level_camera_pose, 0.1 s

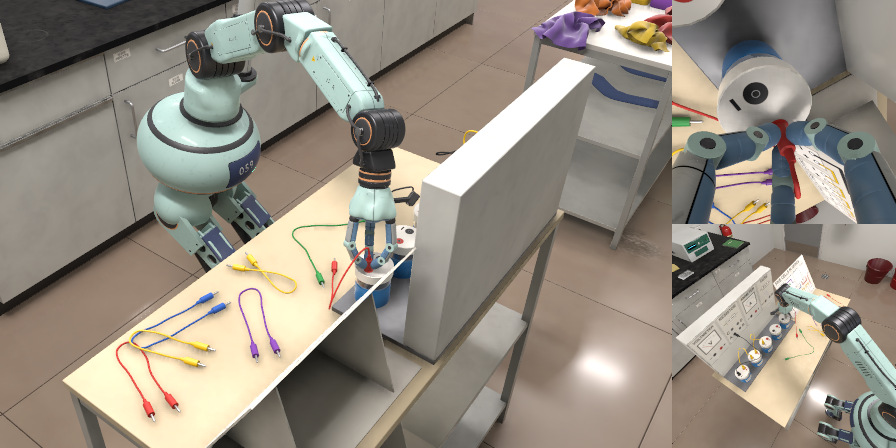R 82 863 1005, -3 94 -34, -3 -34 -94, 7, tips 0 -12 145, 11 5 145, -11 5 145. Base. Camera 984, 1 61 79, 100 -2 0
R521716501497594466497466406007t500500500i500500500m500500500 B500500500

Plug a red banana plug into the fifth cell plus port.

R520715501497594466497466406003t500494501i503503500m497503500
